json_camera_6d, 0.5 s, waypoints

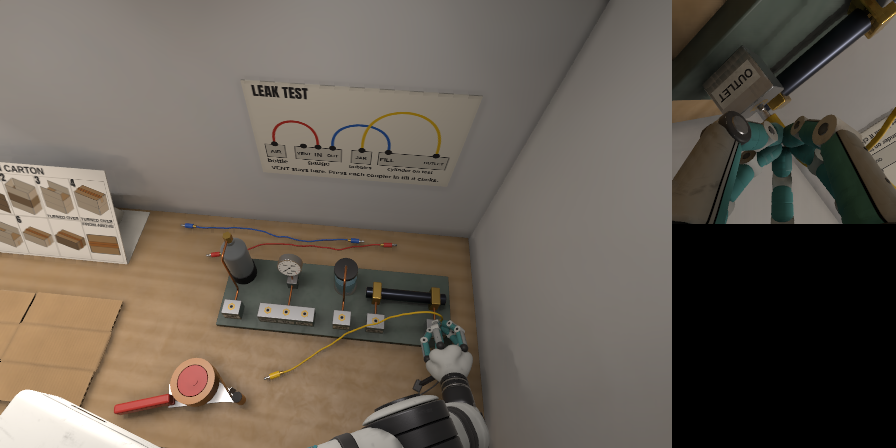R 263 260 973, 3 -56 83, 10 -82 -56, 9, tips 0 -12 144, 9 -4 143, 9 8 144, -9 9 145, -9 -4 143. Base. Camera 1069, 0 -53 -85
{"arm": {"position": [0.263, 0.260, 0.973], "rotation": [-0.994, -0.105, -0.031, 0.105, -0.823, -0.558], "gripper": 0.009, "thumb": [0.000, -0.012, 0.144], "index": [0.009, -0.004, 0.143], "middle": [0.009, 0.008, 0.144], "ring": [-0.009, 0.009, 0.145], "little": [-0.009, -0.004, 0.143]}, "base": [0.000, 0.000, 0.000]}

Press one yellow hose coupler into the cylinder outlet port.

{"arm": {"position": [0.262, 0.263, 0.980], "rotation": [-0.994, -0.106, -0.031, 0.105, -0.823, -0.558], "gripper": 0.000, "thumb": [0.000, -0.010, 0.142], "index": [0.005, -0.002, 0.140], "middle": [0.003, 0.004, 0.140], "ring": [-0.003, 0.003, 0.140], "little": [-0.006, -0.002, 0.140]}, "base": [0.000, 0.000, 0.000]}
